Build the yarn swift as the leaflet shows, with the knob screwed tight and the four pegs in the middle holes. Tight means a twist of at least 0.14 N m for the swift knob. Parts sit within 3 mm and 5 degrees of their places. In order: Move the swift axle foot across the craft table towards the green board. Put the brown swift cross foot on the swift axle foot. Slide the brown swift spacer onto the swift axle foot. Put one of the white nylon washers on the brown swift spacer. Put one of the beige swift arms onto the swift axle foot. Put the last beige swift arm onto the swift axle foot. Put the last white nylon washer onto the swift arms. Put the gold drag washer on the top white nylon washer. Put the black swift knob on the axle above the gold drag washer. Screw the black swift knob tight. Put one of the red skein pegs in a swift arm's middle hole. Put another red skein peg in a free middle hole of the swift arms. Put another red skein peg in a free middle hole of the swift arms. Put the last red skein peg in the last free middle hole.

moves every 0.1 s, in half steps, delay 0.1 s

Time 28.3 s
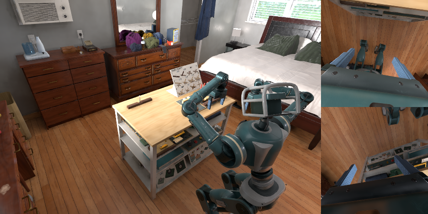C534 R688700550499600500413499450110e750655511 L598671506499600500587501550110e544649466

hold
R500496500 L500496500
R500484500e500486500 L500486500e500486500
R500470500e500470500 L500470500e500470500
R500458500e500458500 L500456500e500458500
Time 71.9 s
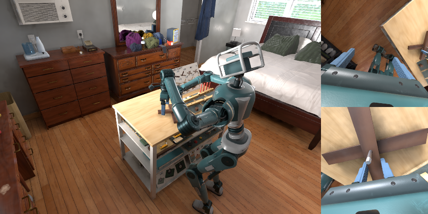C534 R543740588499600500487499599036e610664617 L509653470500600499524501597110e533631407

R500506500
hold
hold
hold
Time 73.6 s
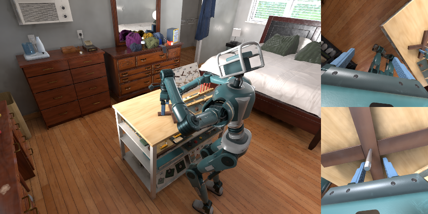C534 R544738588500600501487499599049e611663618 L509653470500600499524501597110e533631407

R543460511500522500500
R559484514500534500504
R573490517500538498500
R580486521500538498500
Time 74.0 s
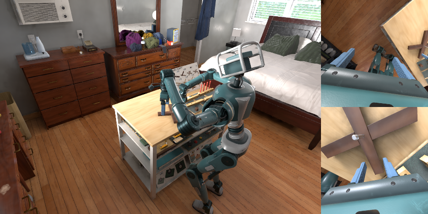C534 R556732591499600501508499600053e622658624 L509653470500600499524501597110e533631407

R582486520500538500497
R582488522500538500500
R584488522498538498500
R582486524498538498500
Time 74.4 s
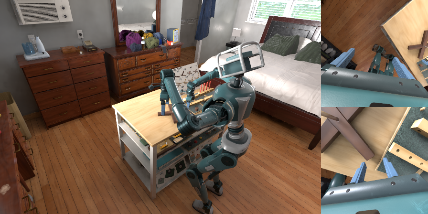C534 R573729596500600501535500594050e639657629 L509653470500600499524501597110e533631407

R580486521500536500500
R573486519500534500500
R563490516500530498500
R543492513500522498500
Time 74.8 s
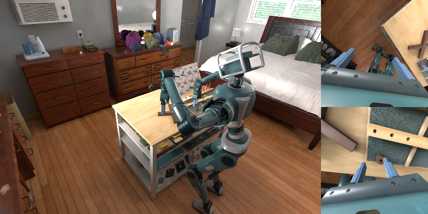C534 R589727600499600500558500582050e657656630 L509653470500600499524501597110e533631407

hold
R504500502
hold
hold
R502532502e494504500
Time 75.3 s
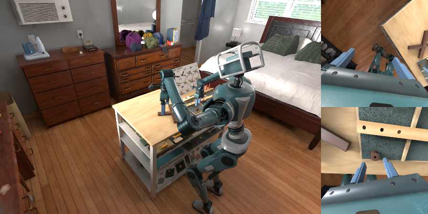C534 R591726601500600500561500579050e660655630 L509653470500600499524501597110e533631407

R502562504
R502570504
R500558504
R498536502
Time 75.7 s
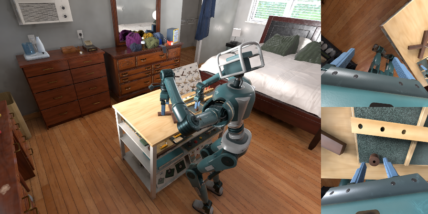C534 R592738602500600500561500579050e657659630 L509653470500600499524501597110e533631407

R500516500
hold
hold
hold
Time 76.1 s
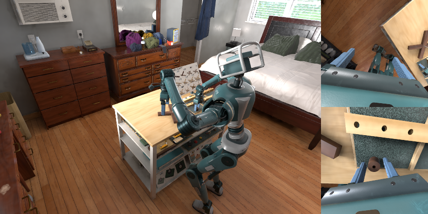C534 R592741602500600500561500579050e657660630 L509653470500600499524501597110e533631407

R498500500500500500460
R498500500500500500460
R500500500500500500460
R500500500500500500460
hold
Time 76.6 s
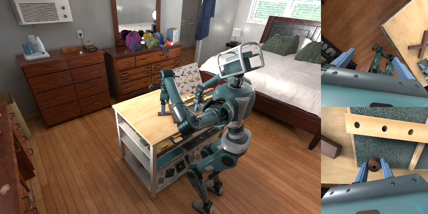C534 R591741602500600500561500579031e657660630 L509653470500600499524501597110e533631407

R500500500
hold
hold
R494460498
R484424497
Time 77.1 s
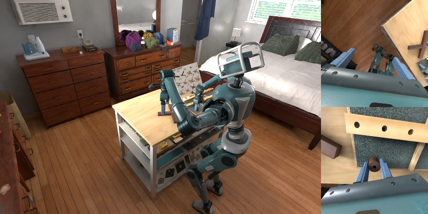C534 R591738602500600500561500579031e657659630 L509653470500600499524501597110e533631407

R449424487
R414444478e412478500
R396458473e389478494
R392462471
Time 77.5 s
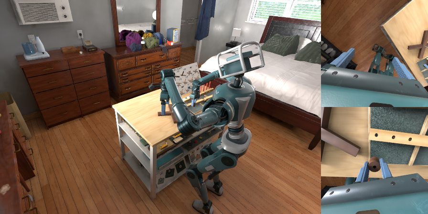C534 R576725598501600500561499579031e643654630 L509653470500600499524501597110e533631407

R394466473
R396466475
R396468477
R396466477
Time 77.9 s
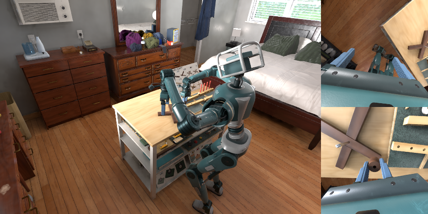C534 R554718593501600500561499579031e622652624 L509653470500600499524501597110e533631407

R402468477
R412476478
R437504484
R461528493
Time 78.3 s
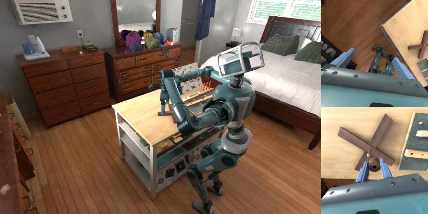C534 R535714588501600500561499579031e606652615 L509653470500600499524501597110e533631407

R484528499
hold
hold
hold
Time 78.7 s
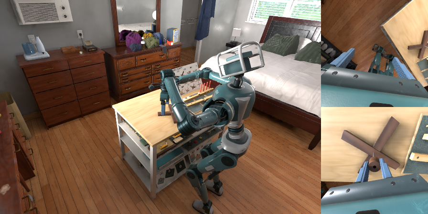C534 R533717588500600500561500579031e604654614 L509653470500600499524501597110e533631407

R500502498
R498506498
R498506498
R500506500
R500506500
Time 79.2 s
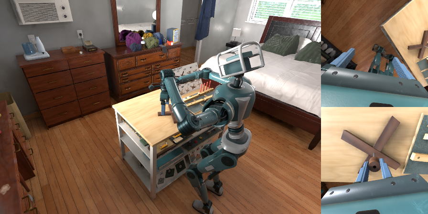C534 R533718588500600500561500579031e604654613 L509653470500600499524501597110e533631407

R500508498
hold
hold
hold
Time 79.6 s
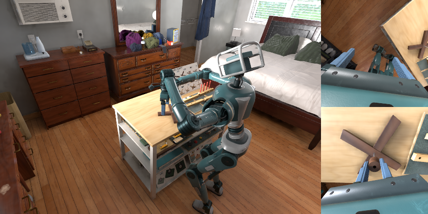C534 R533720587500600500561500579031e604655613 L509653470500600499524501597110e533631407

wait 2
R498506498506500496500
R496510496511500491500
R496510496510500493500
R498506498
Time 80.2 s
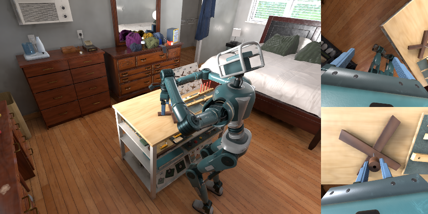C534 R533721587504600505561493579031e600654610 L509653470500600499524501597110e533631407

R504506504
R504504506496500502500
R502504504492500505500
R500506502490500507500
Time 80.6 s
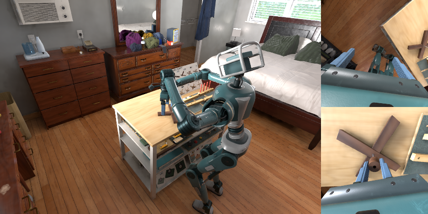C534 R533722588503600504561495579031e602655612 L509653470500600499524501597110e533631407

hold
R498502498498500502500
hold
R500500500
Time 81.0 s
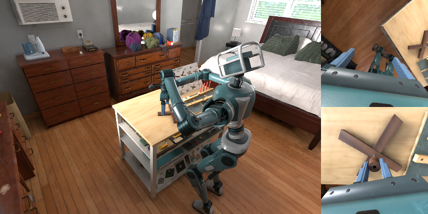C534 R533723588500600501561499579031e603656613 L509653470500600499524501597110e533631407

R500502500
R502522500
R502546502
R500556502
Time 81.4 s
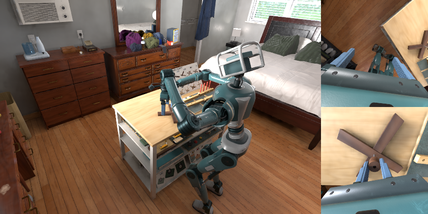C534 R533727588500600500561499579031e603659613 L509653470500600499524501597110e533631407

R498554500
R498542500
R500530500
R500516500
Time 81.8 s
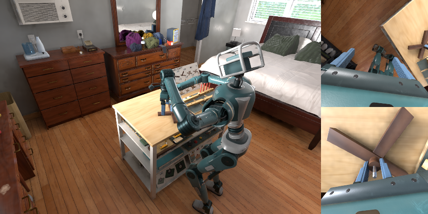C534 R533736588500600501561499579031e602663611 L509653470500600499524501597110e533631407

hold
hold
hold
R500500500500500500514
hold
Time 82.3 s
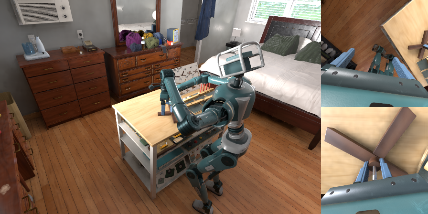C534 R533737588500600501561499579032e602664611 L509653470500600499524501597110e533631407

hold
hold
R498478500
R498438502
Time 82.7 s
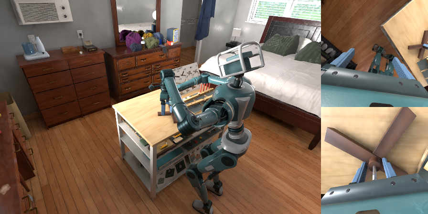C534 R533736588500600501561499579045e602663611 L509653470500600499524501597110e533631407

R500404504
R504392506
R517400521500500500503
R535414544e540448529
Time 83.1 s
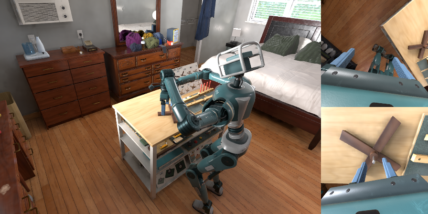C534 R534715590500600501561499579045e606653615 L509653470500600499524501597110e533631407

R549446567
R556484580
R558516586
R556532588
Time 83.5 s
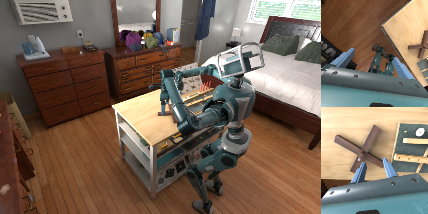C534 R545709606500600501561500579048e619649623 L509653470500600499524501597110e533631407

R558538588
R562538590
R562538592
R560536592
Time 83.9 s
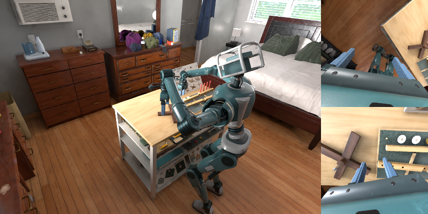C534 R558717624500600500561500579048e633653628 L509653470500600499524501597110e533631407

R561536594
R561534594
R560536590
R558536582e536510504
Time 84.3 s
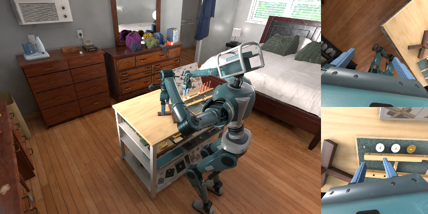C534 R571725644500600500561500579048e644656630 L509653470500600499524501597110e533631407

R551532571e526506502
R540522557
R525514536
R509504517
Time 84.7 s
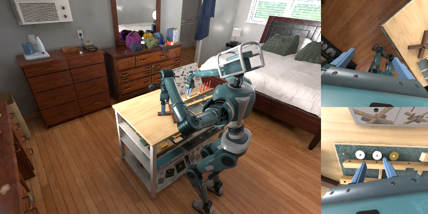C534 R579730656500600500561500579048e648658630 L509653470500600499524501597110e533631407

hold
R500500500
hold
hold
R500522500
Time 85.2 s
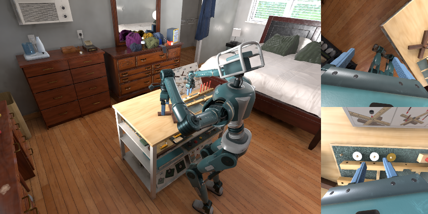C534 R580730657500600501561500579048e649658630 L509653470500600499524501597110e533631407

R498542502
R498550502
R498540502
R500528500
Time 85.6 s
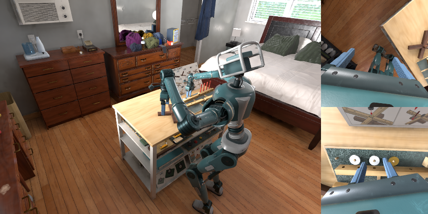C534 R579739657500600500561500579048e646662630 L509653470500600499524501597110e533631407

R498514500
hold
hold
R500500500500500500460
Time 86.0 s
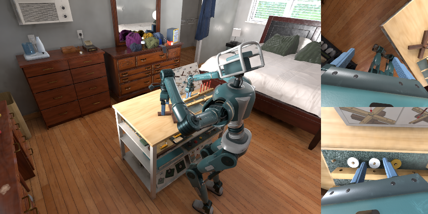C534 R579741657500600501561499579048e646662629 L509653470500600499524501597110e533631407

R500500500500500500460
R500500500500500500460
R500500500500500500465
hold
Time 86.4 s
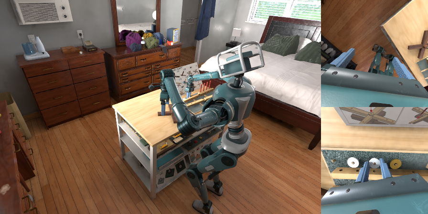C534 R579741657500600501561499579029e646662629 L509653470500600499524501597110e533631407

hold
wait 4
R498460498
R491422493
R476414468500498500500
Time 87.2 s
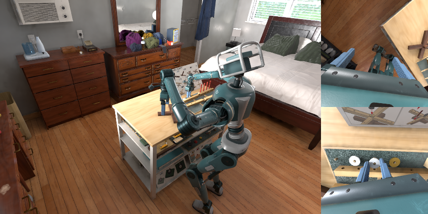C534 R578733657500600501561499579029e647659630 L509653470500600499524501597110e533631407

R462434438498494498500
R448454417500490498500
R439470406500490500500e460482497
R435482400500490500500
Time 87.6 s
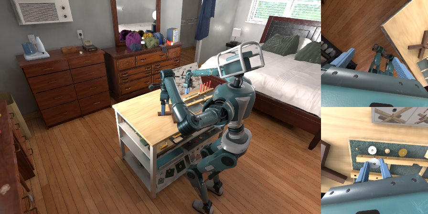C534 R568722641500600501556499583029e642655630 L509653470500600499524501597110e533631407

R435484402498490500500
R435482404498490500500
R437482406500490500500
R439484404500488500500
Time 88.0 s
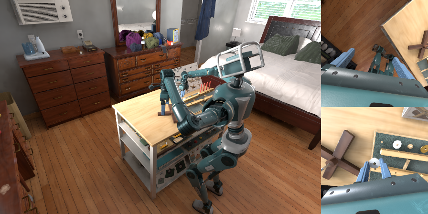C534 R555718620500600501550499587029e629653627 L509653470500600499524501597110e533631407

R439486404500488500500
R437486404498490500500
R433486404498490500500e421490459
R438486410500490502500
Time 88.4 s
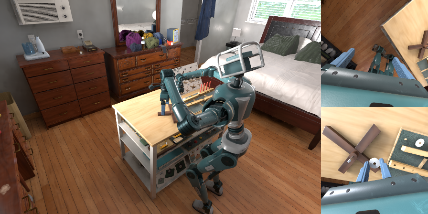C534 R541715600501600500543500590029e614652620 L509653470500600499524501597110e533631407

R448490421500490502500
R464512444
R480532467
R491530487
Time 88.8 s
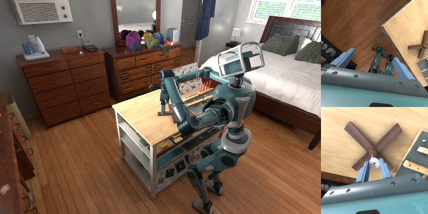C534 R533717587500600500539500592029e604653613 L509653470500600499524501597110e533631407

hold
hold
hold
R500504502
R498510504
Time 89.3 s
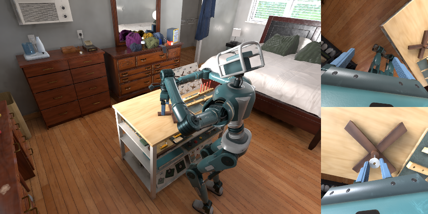C534 R533719587500600500539500592029e604654613 L509653470500600499524501597110e533631407

R498510504
R498508502
R500506500
R500508500
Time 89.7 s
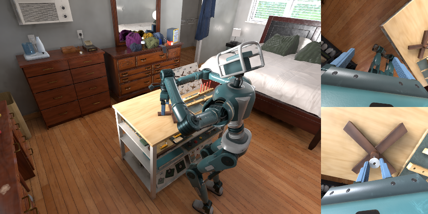C534 R533721588500600500539500592029e603655613 L509653470500600499524501597110e533631407

hold
hold
hold
R498506498508500495500
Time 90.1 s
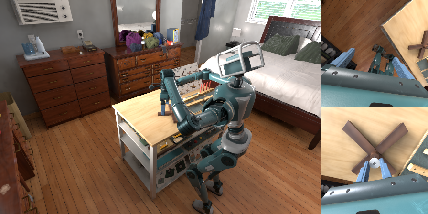C534 R533722588500600500539500592029e603656613 L509653470500600499524501597110e533631407

R498510498514500493500
R498510498512500495500
R500508502504500500500
R502504504498500502500
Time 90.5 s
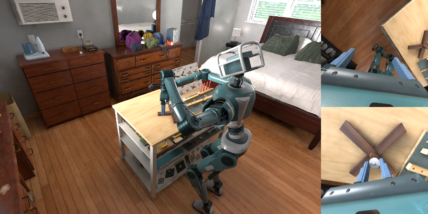C534 R532723587503600507539492592030e600655610 L509653470500600499524501597110e533631407

R502504506496500502500
R500506506492500503500
R500508504490500505500
hold
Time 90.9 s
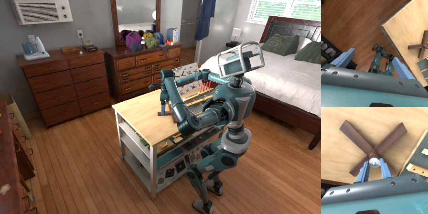C534 R533724588501600502539497592030e603657612 L509653470500600499524501597110e533631406

R500508504
R500508504500500500500
hold
hold
